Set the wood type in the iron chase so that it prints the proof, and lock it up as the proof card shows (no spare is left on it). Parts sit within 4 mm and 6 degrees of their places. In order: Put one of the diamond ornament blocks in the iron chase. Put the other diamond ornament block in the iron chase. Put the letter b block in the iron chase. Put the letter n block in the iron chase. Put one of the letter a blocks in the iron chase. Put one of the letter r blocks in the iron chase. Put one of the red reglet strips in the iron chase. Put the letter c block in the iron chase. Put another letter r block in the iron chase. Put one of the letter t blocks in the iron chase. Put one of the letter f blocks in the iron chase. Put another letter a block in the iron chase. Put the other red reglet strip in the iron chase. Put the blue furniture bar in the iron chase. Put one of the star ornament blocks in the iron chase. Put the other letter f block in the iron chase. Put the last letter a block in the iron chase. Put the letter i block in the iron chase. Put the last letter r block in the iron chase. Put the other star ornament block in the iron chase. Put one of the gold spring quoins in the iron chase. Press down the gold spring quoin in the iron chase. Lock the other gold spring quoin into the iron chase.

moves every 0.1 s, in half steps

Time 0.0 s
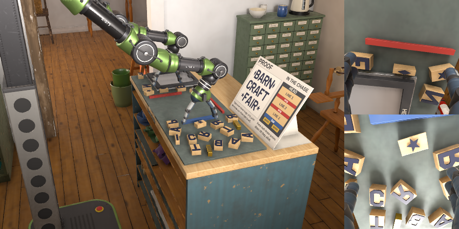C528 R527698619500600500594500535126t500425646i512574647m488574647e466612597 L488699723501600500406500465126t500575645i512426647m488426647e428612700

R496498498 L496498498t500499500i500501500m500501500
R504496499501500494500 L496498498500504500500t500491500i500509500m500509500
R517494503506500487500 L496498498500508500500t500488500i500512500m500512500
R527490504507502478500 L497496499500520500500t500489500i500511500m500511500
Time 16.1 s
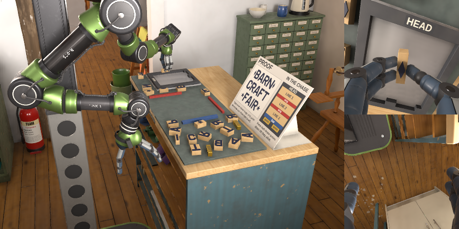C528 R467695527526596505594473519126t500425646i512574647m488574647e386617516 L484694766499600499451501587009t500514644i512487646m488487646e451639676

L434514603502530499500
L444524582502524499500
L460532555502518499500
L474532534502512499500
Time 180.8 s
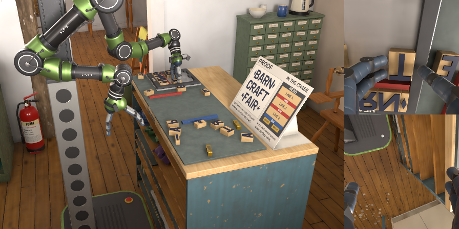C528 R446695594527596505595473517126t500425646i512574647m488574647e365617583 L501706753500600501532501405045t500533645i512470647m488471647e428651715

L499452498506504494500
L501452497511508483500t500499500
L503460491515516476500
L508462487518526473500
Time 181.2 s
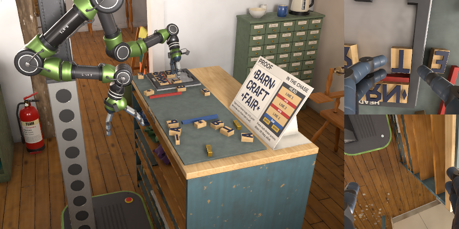C528 R446695594527596505595473517126t500425646i512574647m488574647e365617583 L501698753508600506528503404045t500532646i512470647m488470647e425652713

L512466482521538474500
L517466479524548475500
L520470475528556477500
L521470474531560477500
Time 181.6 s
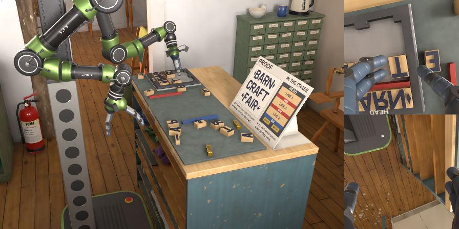C528 R446695594527596505595473517126t500425646i512574647m488574647e365617583 L505692750526595515504514401045t500532646i512470647m488470647e422653709

L523474473533560478500
L524474475535560480500
L522480476537558480500
L523484477540556481500
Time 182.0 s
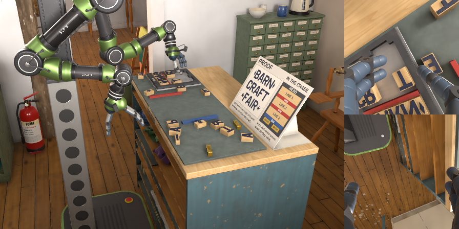C528 R446695594527596505595473517126t500425646i512574647m488574647e365617583 L509688746544587521473536410045t500532646i512470647m488470647e419654705

L523490477541554485500
L525492476539554491500
L526494478538552496500
L526496478536552500500
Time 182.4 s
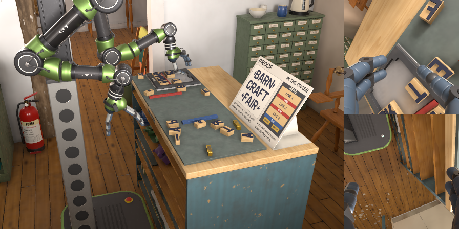C528 R446695593527596505595473517126t500425646i512574647m488574647e365617583 L514686742557578525451557434045t500532646i512470647m488470647e416654703

L525498476537550505500
L525500476534550509500
L525500476534550511500
L526500478535550513500
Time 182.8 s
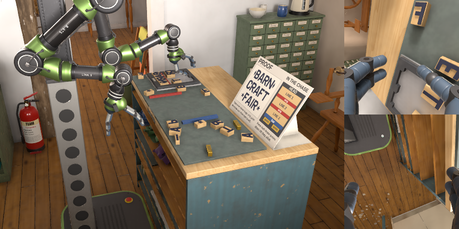C528 R446695593527596505595473517126t500425646i512574647m488574647e365617583 L518686738561576523433565464045t500532646i512470647m488470647e418654702

L526500478533550514500
L526500478533550517500
L526500478532550520500
L527502480532550520500
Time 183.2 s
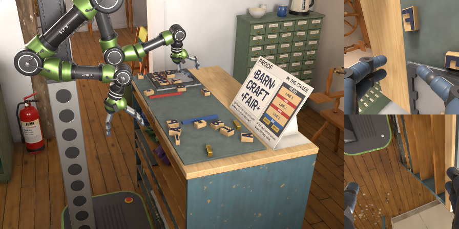C528 R446695593527596505595473517126t500425646i512574647m488574647e365617583 L522686735561577520422563495045t500532646i512470647m488470647e422653702

L527504480530550521500
L529504479529552522500
L531504477526552528500
L531506477525554534500
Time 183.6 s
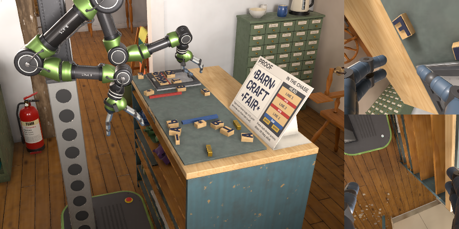C528 R446695593527596505595473517126t500425646i512574647m488574647e365617583 L528687731555582515419548534045t500532646i512470647m488470647e429652702

L531512477521554539500
L529516479519556540500
L528520477515558541500
L526524478514558539500
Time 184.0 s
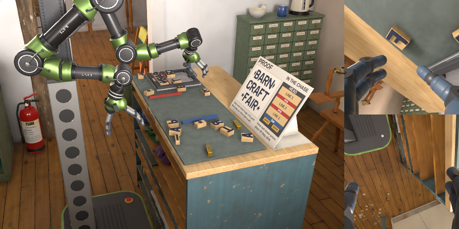C528 R447695593527596505595473517126t500425646i512574647m488574647e365617583 L532690728541591510425527561045t500531646i512470647m488470647e439649701

L526526478511560538500
L529528479508560538500
L527530480504556536500
L523532485501548535500
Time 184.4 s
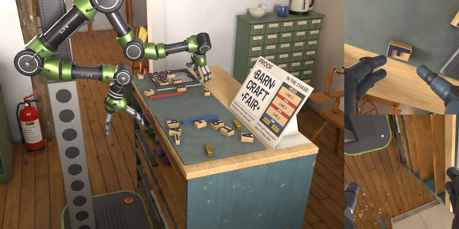C528 R446695593527596505595473517126t500425646i512574647m488574647e365617583 L537695724522598505447508585045t500531646i512470647m488470647e449645701

L518532488499538532500
L513530491498526530500
L506522494497516521500
L502512496
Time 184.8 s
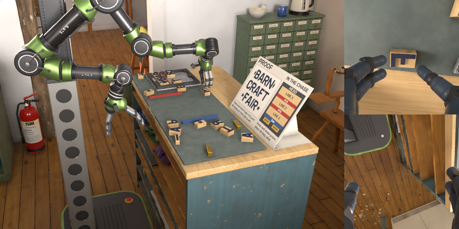C528 R447696593527596505595473517126t500425646i512574647m488574647e365617583 L540701722502600501467499594045t500531646i512470647m488470647e458639700

L499504498498502504500
hold
hold
hold
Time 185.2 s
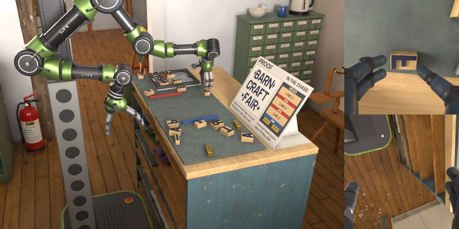C528 R447696593527596505595473517126t500425646i512574647m488574647e365617583 L540702721500600500468500595045t500531646i512470647m488470647e460639700

hold
hold
hold
L498498501
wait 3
L501502504500494500500t500505500i500495500m500495500
L502508511500490500500t500507500i500493500m500493500
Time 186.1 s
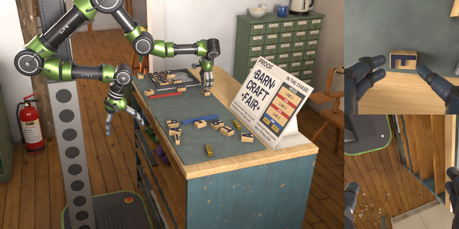C528 R447696593527596505595473517126t500425646i512574647m488574647e365617583 L540702722500600500467500594047t500532646i512469647m488469647e460638701

L502516511500490500500
L500524507m500496500
L499530503
L500532500
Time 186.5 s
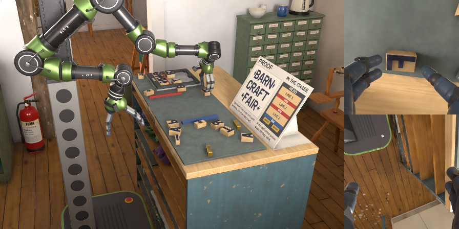C528 R447696593527596505595473517126t500425646i512574647m488574647e365617583 L541706723500600500463500593058t500538646i512463647m488463647e462637701

L499530498
L499524498
L497516499
L497508499
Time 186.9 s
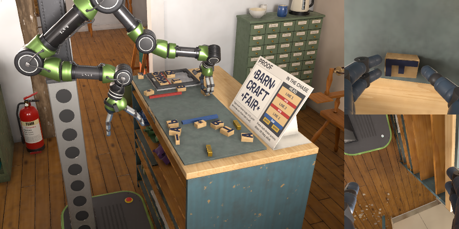C528 R447696593526596505595473517126t500425646i512574647m488574647e365617583 L541711723500600500463500593058t500538646i512463647m488463647e463636701

hold
hold
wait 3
Lt500495500i500505500m500505500
hold
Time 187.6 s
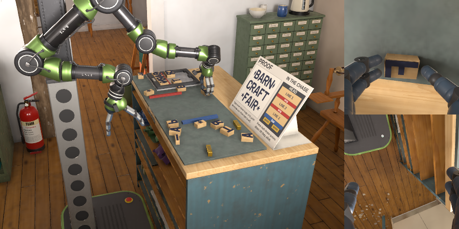C528 R447696593527596505595473517126t500425646i512574647m488574647e365617583 L541711723500600500463500593057t500537646i512464647m488464647e463636701

Lt500495500i500505500m500505500
Lt500495500i500505500m500505500
Lt500495500i500505500m500505500
Lt500499500i500501500m500501500
Lt500495499i500504499m500504499
Lt500491497i500507498m500507498
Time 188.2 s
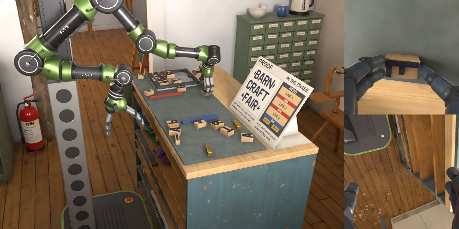C528 R447696593527596505595473517126t500425646i512574647m488574647e365617583 L541711723500600500463500593047t500532646i512469647m488469647e463636701

Lt500488497i500509498m500509498
hold
L497494499i500509498m500509498
L497486499
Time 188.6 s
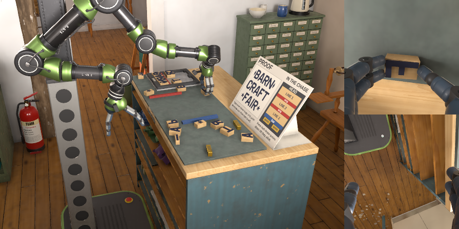C528 R447696593526596505595473517126t500425646i512574647m488574647e365617583 L541710723500600500463500593045t500531645i512469647m488469647e463636701

L497472499
L498456501
L497448502501496494500
L494450502502492484500
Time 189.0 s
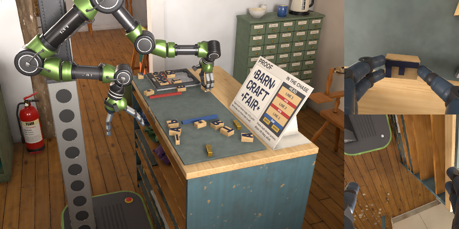C528 R447696593526596505595473517126t500425646i512574647m488574647e365617583 L541704723502600501462500592045t500531645i512469647m488469647e461637701

L488458503502482474500
L482462505502468467500
L476464511499452462500
L473466518494436461500
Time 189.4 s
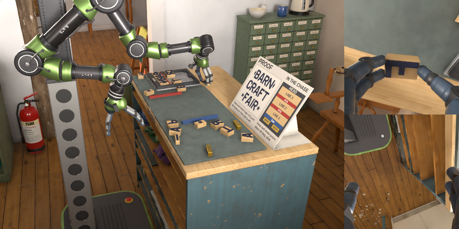C528 R447696593527596505595473517126t500425646i512574647m488574647e365617583 L538697724521598504445509583045t500531645i512469647m488469647e452643701

L469468523489426462500
L468468524485422462500
L468468524481422460500
L466470525477422458500
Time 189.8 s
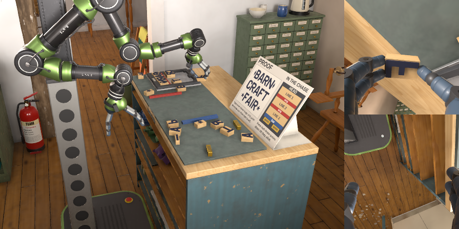C528 R447696594526596505595473517126t500425646i512574647m488574647e365617583 L534692728541591509419532549045t500531645i512469647m488469647e442648703

L466472525474424457500
L469476525471426457500
L469480525468428459500
L470486524463430462500
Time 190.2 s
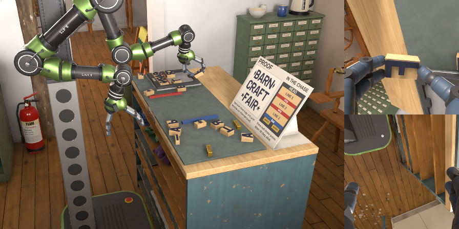C528 R446695594527596505595473517126t500425646i512574647m488574647e365618583 L529688733557581516418557504045t500531645i512469647m488469647e431651704

L470490524460432469500
L472494523457432475500
L472496523456432484500
L472498523453432488500
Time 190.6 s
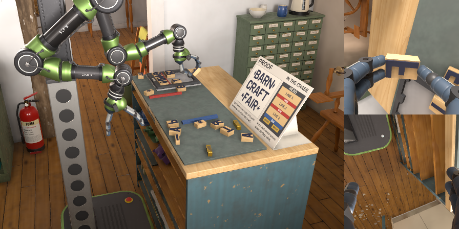C528 R446695594527596505595473517126t500425646i512574647m488574647e365617583 L524687737561577520434563458045t500531645i512469647m488469647e424653704

L472500523452432493500
L473504525451432499500
L473506525449430507500
L473508525451428513500
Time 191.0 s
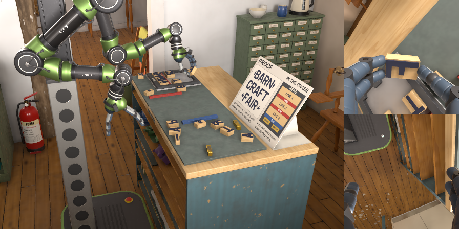C528 R446695594527596505595473517126t500425646i512574647m488574647e365617583 L520688742552583521460545420045t500531645i512469647m488469647e423653706

L475508524452426517500
L474508522454426518500
L475508524458424516500
L476506525462422515500
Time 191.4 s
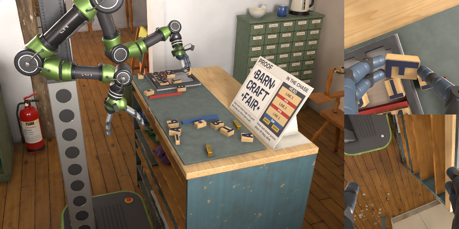C528 R446695594527596505595473517126t500425646i512574647m488574647e365617583 L515689746534592517498518402045t500531645i512469647m488469647e425652709

L474508526464420514500
L473506525468418514500
L473506525473418513500
L475506524476418511500
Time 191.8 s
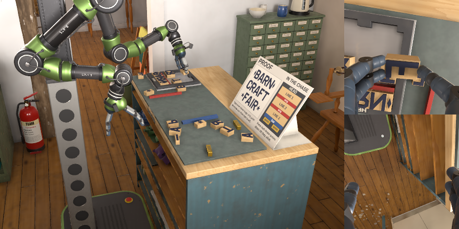C528 R446695594527596505595473517126t500425646i512574647m488574647e365617583 L511691750521597512538503408045t500531645i512469647m488469647e424652710

L475506524478418510500
L473506525481416508500
L472508523482416509500
L472514523485416510500
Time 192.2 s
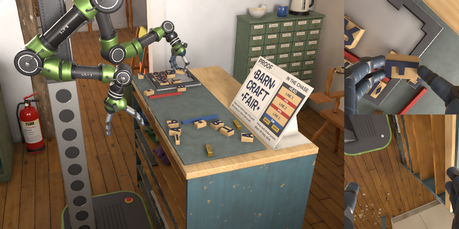C528 R446695594527596505595473517126t500425646i512574647m488574647e365617583 L506692754509599507581497442045t500531645i512469647m488469647e421653709

L473516525487416509500
L473518525490416507500
L472518523492416505500
L474518522494416506500
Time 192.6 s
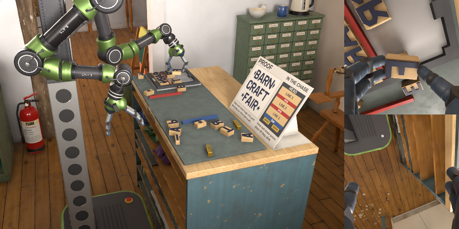C528 R446695594527596505595473517126t500425646i512574647m488574647e365617583 L501696759502600502599499488045t500531645i512469647m488469647e417654706

L475518521496422505500
L479518519497434502500
L483516514500448500500
L487516509500464500500
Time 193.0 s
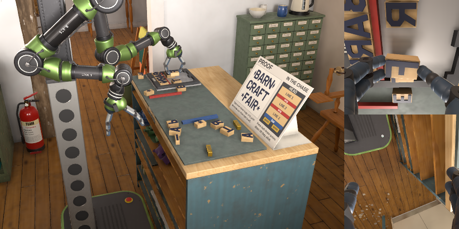C528 R446695594527596505595473517126t500425646i512574647m488574647e365617583 L498699762500600501597500526045t500531645i512469647m488469647e414654704

L493514504502478499500
L497508502
hold
hold
L499498498501500502500
